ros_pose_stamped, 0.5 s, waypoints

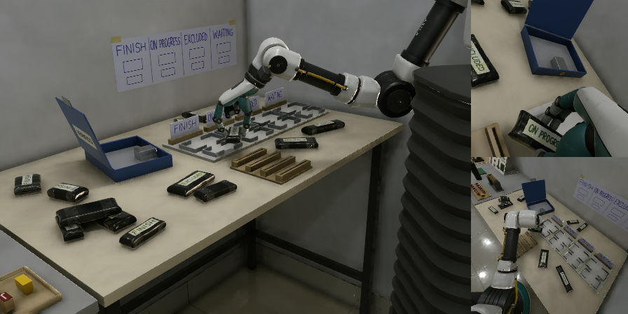R 534 -297 82, 0 0 -100, 99 -15 0, 32, tips 15 23 124, 24 70 125, 7 70 125, -10 42 56, -22 41 51. Base. Camera 589 896 476, -4 -93 -37, -100 6 -3
pose: {position: {x: 0.5341, y: -0.2966, z: 0.0819}, orientation: {x: -0.759, y: -0.651, z: 0.001, w: 0.002}}
gripper: {position: 0.0316}
thumb: {thumb_x: 0.0145, thumb_y: 0.0231, thumb_z: 0.1242}
index: {index_x: 0.0239, index_y: 0.0695, index_z: 0.1254}
middle: {middle_x: 0.0070, middle_y: 0.0699, middle_z: 0.1252}
ring: {ring_x: -0.0100, ring_y: 0.0420, ring_z: 0.0562}
little: {little_x: -0.0217, little_y: 0.0410, little_z: 0.0513}
base: {forward: 0.0000, left: 0.0000, turn_left: 0.000}

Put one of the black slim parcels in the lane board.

pose: {position: {x: 0.4976, y: -0.3787, z: 0.0777}, orientation: {x: -0.856, y: -0.517, z: 0.003, w: 0.001}}
gripper: {position: 0.0172}
thumb: {thumb_x: 0.0175, thumb_y: 0.0441, thumb_z: 0.1182}
index: {index_x: 0.0223, index_y: 0.0586, index_z: 0.1230}
middle: {middle_x: 0.0064, middle_y: 0.0596, middle_z: 0.1220}
ring: {ring_x: -0.0101, ring_y: 0.0422, ring_z: 0.0558}
little: {little_x: -0.0217, little_y: 0.0420, little_z: 0.0513}
base: {forward: -0.0002, left: -0.0002, turn_left: 0.000}
